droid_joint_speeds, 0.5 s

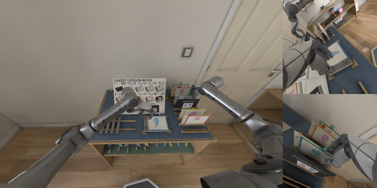R joints 15 63 -12 98 47 -64 31, 628 -567 922, 0 0 -100, 98 -18 0, 18, tips 16 33 134, 25 68 135, 6 68 135, -11 68 131. L joints 47 13 -50 101 64 -79 -24, 518 -134 898, 0 0 -100, 18 98 0, 30, tips 15 -28 134, 26 -74 136, 7 -74 135, -11 -43 71. Torso joints 763. Base. Head -12 41. Camera 138 -20 1469, 73 -15 -67, -20 -98 0

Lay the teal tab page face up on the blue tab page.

[0.00, 0.00, 0.00, 0.00, 0.00, 0.00, 0.00, 0.95, 0.003, 0.012, 0.000, 0.000, -0.019, 0.000, 0.000, -0.016, 0.000, 0.000, -0.019, 0.000, 0.00, 0.00, 0.00, 0.00, 0.00, 0.00, 0.00, 0.71, 0.000, 0.000, 0.000, 0.000, 0.000, 0.000, 0.000, 0.000, 0.000, 0.000, 0.000, 0.000, 0.000, 0.000, 0.000, 0.000, 0.00, 0.00]
